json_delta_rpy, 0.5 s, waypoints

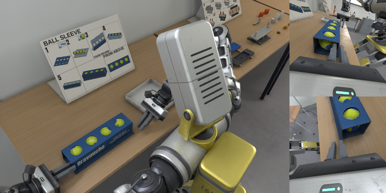R 306 -63 33, 13 73 -67, 99 -17 0, 11. L 367 259 43, -12 -98 -14, -99 12 0, 10. Base. Camera -110 495 899, 42 -57 -70, -77 -64 6

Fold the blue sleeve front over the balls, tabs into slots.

{"right": {"position": {"x": 19.2, "y": -21.5, "z": 28.3}, "rotation": {"roll": 0.0, "pitch": 0.0, "yaw": -0.1}, "grip": 0.35}, "left": {"position": {"x": 3.6, "y": 32.4, "z": 10.3}, "grip": 0.25}, "base": {"forward": -0.1, "left": 0.0, "turn_left": 0.0}}
